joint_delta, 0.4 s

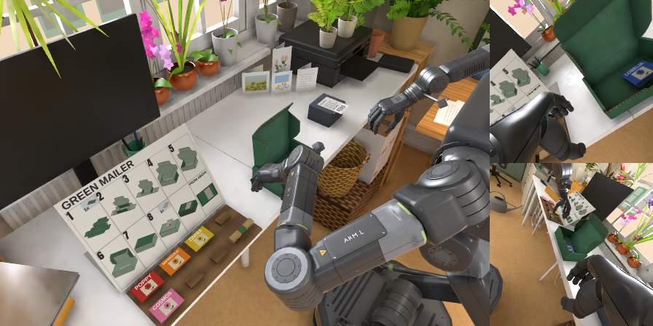R joints 39 97 -64 140 75 -21 -5, 295 -244 877, 11 13 -99, 64 75 17, 31, tips 15 24 124, 21 70 126, 4 70 125, -13 71 122, -28 72 109. L joints 50 54 -63 125 32 -79 65, 438 200 840, 0 0 -100, -100 0 0, 64, tips 15 -7 124, 21 -86 125, 4 -86 125, -12 -87 122, -28 -89 109. Torso joints 271. Base. Camera 52 760 1609, 48 -54 -69, -76 -65 -2

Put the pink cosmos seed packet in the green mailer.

R500500500500499499501501t500501500i500500500m500500500r500500500l500500500 L460664541468586667412500t500500500i500500500m500501500r500501500l500500500 B500500500
